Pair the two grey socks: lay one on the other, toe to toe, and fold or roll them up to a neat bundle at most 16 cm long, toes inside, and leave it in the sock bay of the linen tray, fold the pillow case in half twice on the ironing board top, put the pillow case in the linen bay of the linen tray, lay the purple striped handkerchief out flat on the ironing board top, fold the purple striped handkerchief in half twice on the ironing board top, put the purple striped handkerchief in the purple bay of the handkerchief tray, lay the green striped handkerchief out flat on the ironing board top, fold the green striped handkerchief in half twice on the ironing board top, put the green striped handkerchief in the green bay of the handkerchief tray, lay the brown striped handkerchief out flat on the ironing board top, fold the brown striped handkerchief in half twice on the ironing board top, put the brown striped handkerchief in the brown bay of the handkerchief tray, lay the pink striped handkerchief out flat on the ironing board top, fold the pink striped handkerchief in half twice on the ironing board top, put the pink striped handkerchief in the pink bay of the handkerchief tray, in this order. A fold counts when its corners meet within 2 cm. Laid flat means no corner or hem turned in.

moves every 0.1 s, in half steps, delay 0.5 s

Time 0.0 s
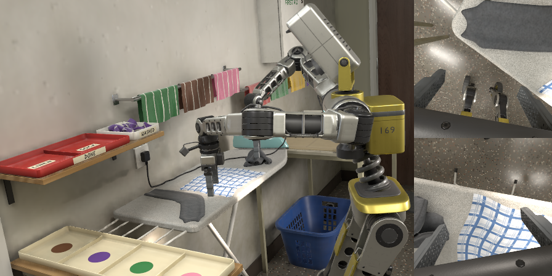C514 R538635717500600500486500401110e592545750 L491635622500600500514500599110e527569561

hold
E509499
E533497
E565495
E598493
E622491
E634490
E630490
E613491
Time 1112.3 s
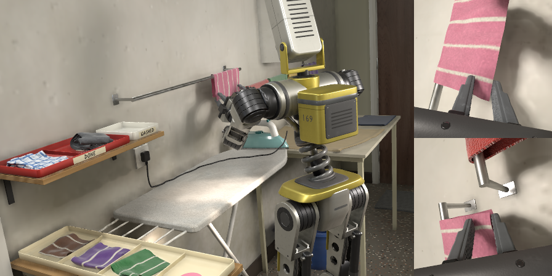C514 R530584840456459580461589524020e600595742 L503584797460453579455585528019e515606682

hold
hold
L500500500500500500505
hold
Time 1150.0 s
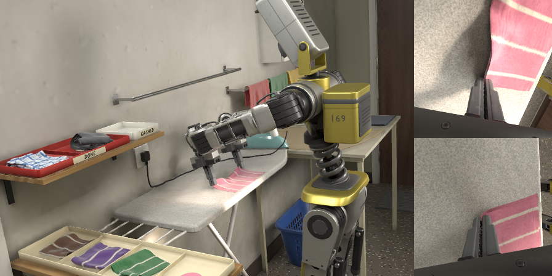C514 R521654734523596486581473448004e580596744 L491654688523596485581473448005e489592625

R497498502 L497498502
hold
hold
R500500500500500500505 L500500500500500500505
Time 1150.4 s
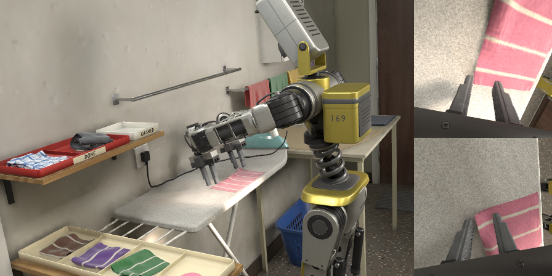C514 R520653735524596485581472448030e579596743 L489653689523596485581472448030e490591627

hold
R500500500500500500497 L500500500500500500497
hold
hold
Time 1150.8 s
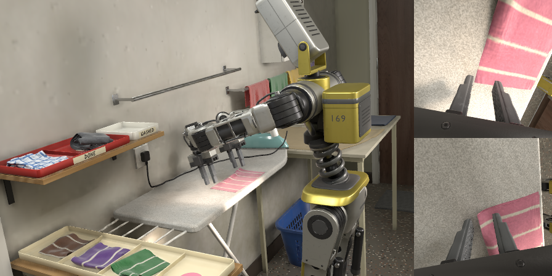C514 R519653736524596485580472448030e578595743 L489653689523596485581472448030e490591627

R500484507500498500500 L496486498
R499468510499498503500 L493470497501500502500
R502460506507500515500 L501460494509500513500e473478470
R506464498516500525503 L513462491516500525503
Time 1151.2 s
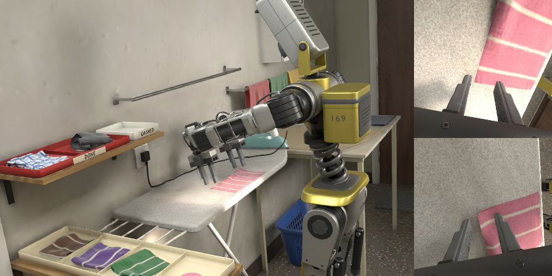C514 R519653736524596485580472448032e578595743 L489653689523596485581472448032e490591627

R506472491520500530500e555488526 L524470489518500529500
R502480489517496527500 L528480489517496527500
R501486490508484516500 L530490490514484517500
R497492488498472504500 L529496493509472506500
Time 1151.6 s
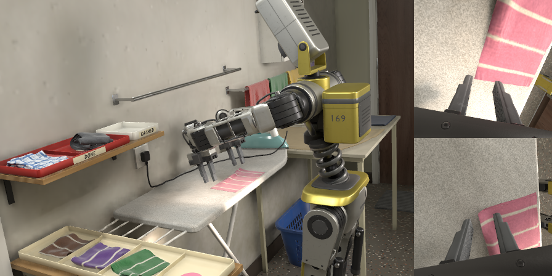C514 R519649737522597486582474448032e581593745 L488648689521597486582475448032e487588624

R494496487494466499500 L528500496506466501500
R496498486494464499505 L527500497506464501500
R495496484494464499500 L529498498506464501500
R494496483494464499497 L532498498504464500500
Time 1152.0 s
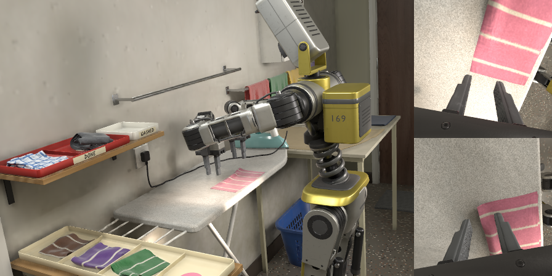C514 R520643735501600499586499449035e590591750 L493642686501600500586499449035e482587614

R491498482494464499500 L533500500506464498500
R491500482494464499500 L532502501506464501500
R488500482494464499500 L532502501506466501500
R488498482494466499500 L532500501506466501504e505506508
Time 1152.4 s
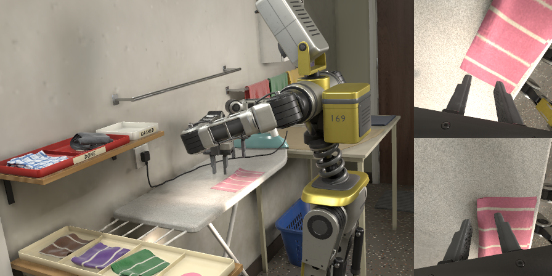C514 R519642732502600496596497473040e588591749 L500642685498600505596503473035e482589613

R488498482494466499500 L531500504506464501500
R489498483494464499500 L529502508506464501497
R490500485494464499505 L527502509506464501500
R490500485494464499500 L524502508506464501500
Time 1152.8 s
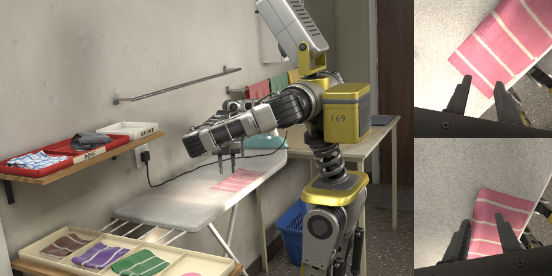C514 R517641728504600493600496501037e585591748 L507642685496600509600504500035e484592614

R492500484494464499500 L524504511507464500500
R492502484496466500497 L523506514507464500500
R489502483496466500500 L523506516506466501500
R487502484494466499500 L521506517506466501505
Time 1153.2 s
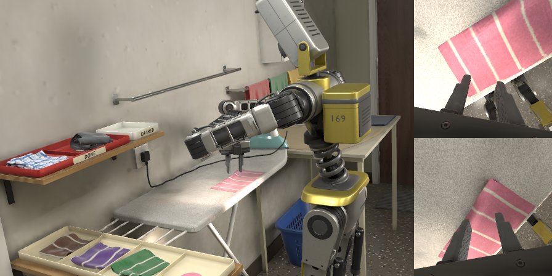C514 R515641724508599490596495528037e580591746 L513642687492599511596505528036e486594617

R486504483494464499500 L523508516506464501500
R484506479494464499500 L524512518507464503497
R483504473494464499500 L526518521507466503500
R480502470494468499504 L524524523506468501500
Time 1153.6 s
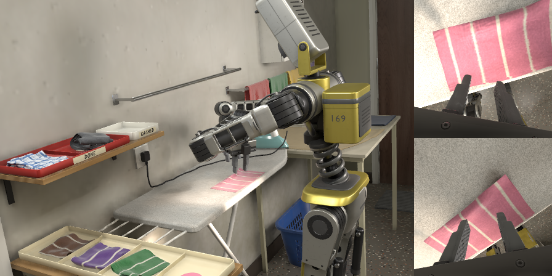C514 R513641721511599489585497553039e576591744 L519643689488598513585503553036e490598621

R483504473497476499500 L519526519504474500500
R487504480500486500500 L513524513503484501500
R493502490500494500497 L507514507
L504504502
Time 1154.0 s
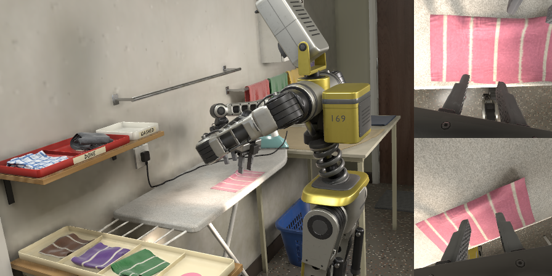C514 R509642717515598488567499575039e570591740 L524646693482597514567502574038e495602627

hold
hold
hold
hold
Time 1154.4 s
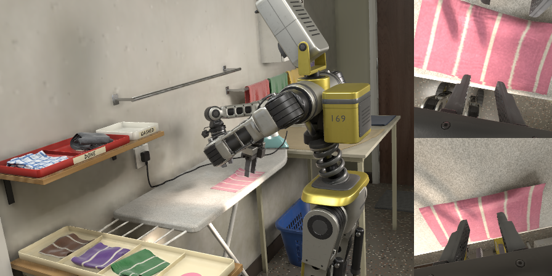C514 R506643711518598489554500584043e565591737 L528651697480597513554500584038e500605630

hold
L497506499e496496498
L494514499
L493516500
L496514500
L497508499
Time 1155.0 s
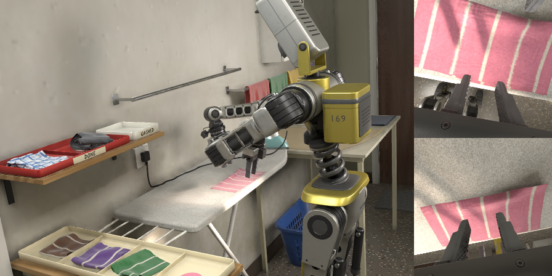C514 R506643711518598489554500584040e565591737 L528651697480597513554500584038e500605629

hold
hold
hold
L500502500
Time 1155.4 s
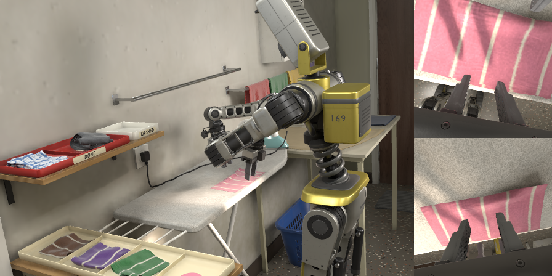C514 R506643711518598489554500584040e565591737 L527654697480597513554500584038e500605629

L502506499
L503510498
L502510499
L500508500
L500506500
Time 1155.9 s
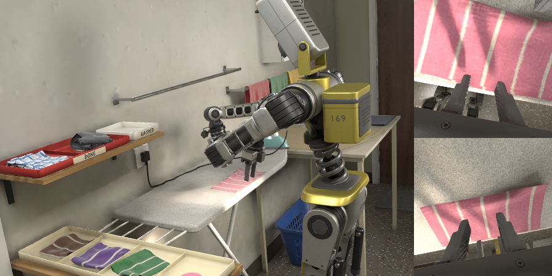C514 R506643711518598489554500584040e565591737 L526655697480597513554500584038e500606628

L502506499
L502508499500498500500
L500500500500500500500
L500498500
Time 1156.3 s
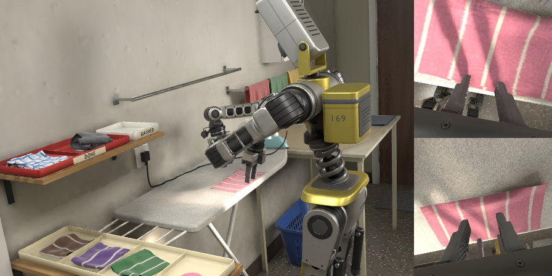C514 R506643711518598489554500584040e565591737 L527657697480597513554500584038e500607628

hold
L500498500
hold
hold
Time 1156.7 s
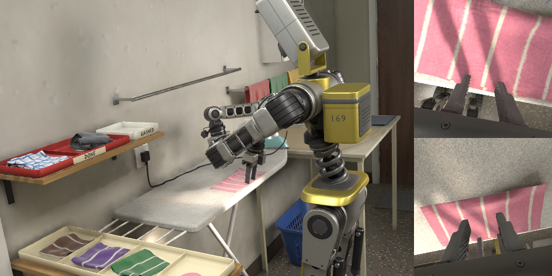C514 R506643711518598489554500584040e565591737 L527657697480597513554500584038e500607628

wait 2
L500504500
L498506501
L498508501
hold
L498508501500498500493
hold
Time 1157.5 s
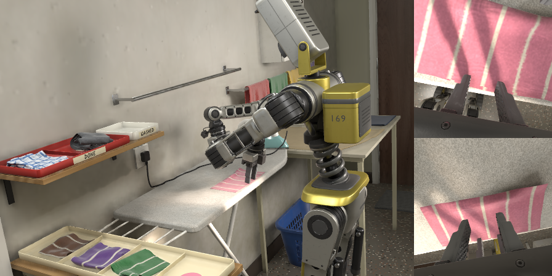C514 R506643711518598489554500584040e565591737 L527657697480597513554500584038e500607628

hold
L500506500
L500506500500500500495
hold
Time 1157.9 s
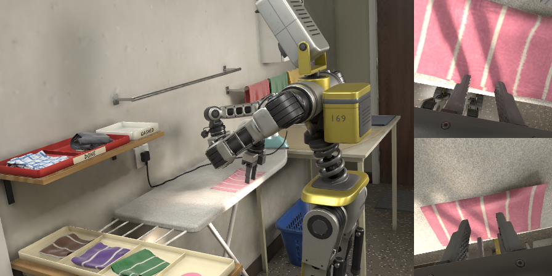C514 R506643711518598489554500584040e565591737 L527657697480597513554500584038e500607628

L500508500500500500493
hold
L500508500500500500495
hold
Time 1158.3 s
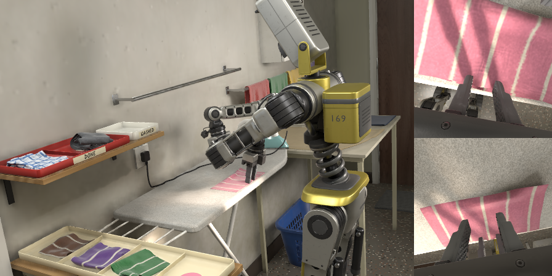C514 R506643711518598489554500584040e565591737 L527657697479597513553500585027e500607628

L499506498499500498494
hold
L500508500500500500497
hold
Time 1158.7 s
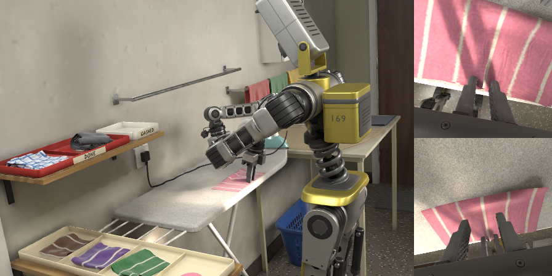C514 R506643711518598489554500584040e565591737 L527657697479597513553500585016e500607628

hold
hold
hold
hold
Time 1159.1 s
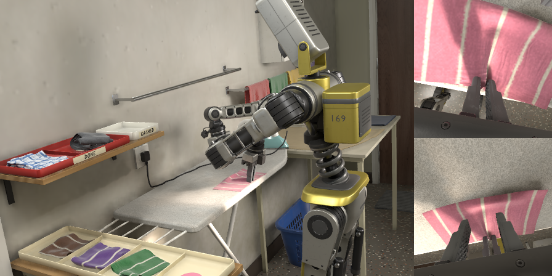C514 R506643711518598489554500584040e565591737 L527657697480597513553500584004e500607628

hold
hold
hold
L500506500
hold
L500508500500500500495
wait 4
L499506498
hold
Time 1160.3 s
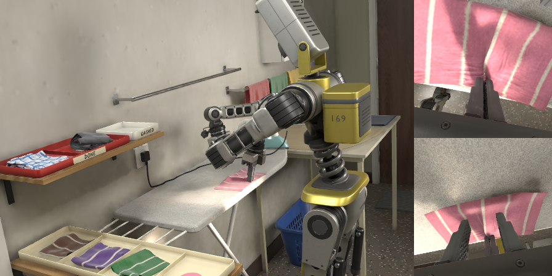C514 R506643711518598489554500584040e565591737 L527657697479597514553500584002e500607628

hold
L499502498497500499500
L499496498
L498488501
L498480501
L498476501
L497474502
L497472502
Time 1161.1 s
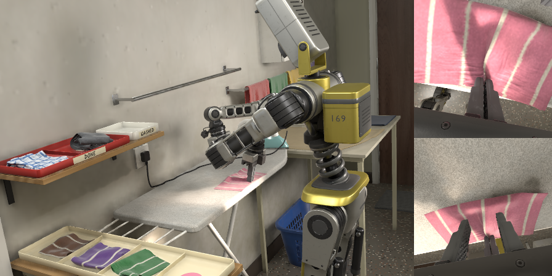C514 R506643711518598489554500584040e565591737 L527657697480597513553500585002e500607628

L496474500
L497482502
L497488502
hold
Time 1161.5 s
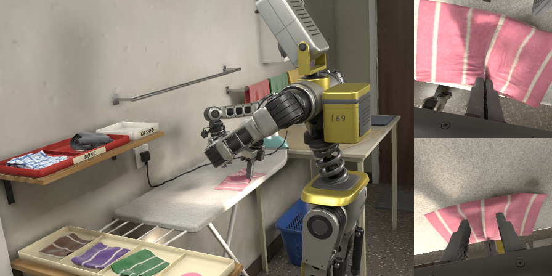C514 R506643711518598489554500584040e565591737 L526651697480597513553500585002e499605629

L500498500
hold
hold
R503506498
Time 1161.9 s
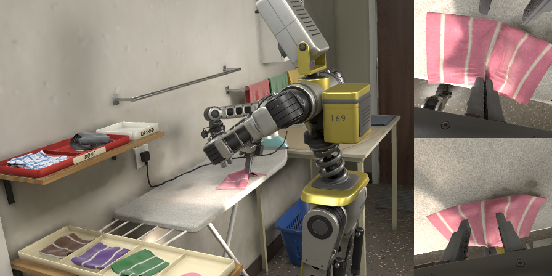C514 R506643711518598489554500584040e565591737 L525647697480597513553500584002e499603630

R507516496
R512528492
R514534489
R512530490
R508520495
R504510500
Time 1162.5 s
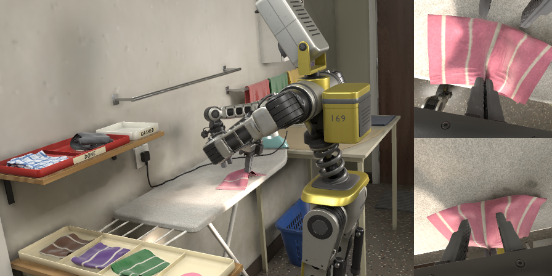C514 R506644711518598489554500584040e566591737 L525647697480597513554500584002e499603630

hold
hold
hold
R499502498
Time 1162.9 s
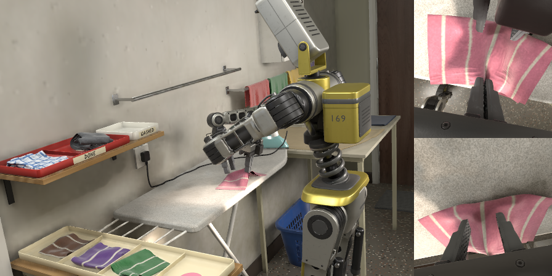C514 R509650709518598489554500584040e568595737 L525647697480597513554500584002e499603630

R499508498
R499510498
R499510498
R497510499501498502500
R497512499
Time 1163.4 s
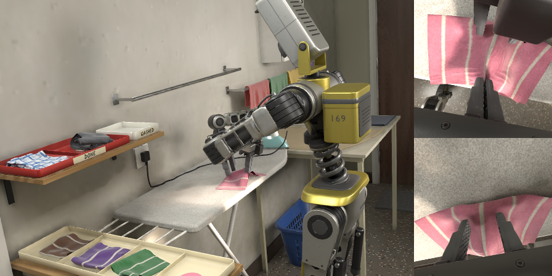C514 R509651709518598489554500584040e568595737 L525647697480597513554500584002e499603630

R499512498
R499512498
R497510499
R498510501
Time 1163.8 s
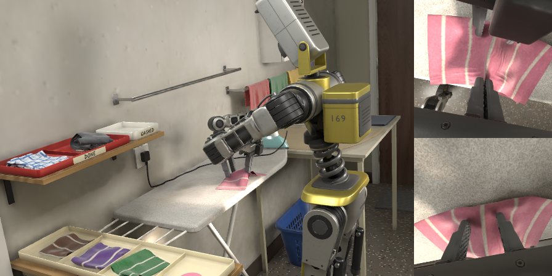C514 R509653709517598489553500585040e568596736 L525647697480597513554500584002e499603630

R501510502
R501508502
R499508503
R500498500
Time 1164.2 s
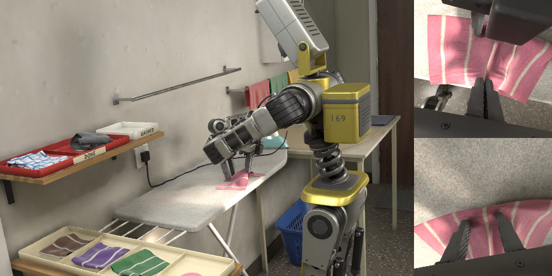C514 R509656708517598489553500585040e568597736 L525647697480597513554500584002e499603630

hold
hold
hold
hold
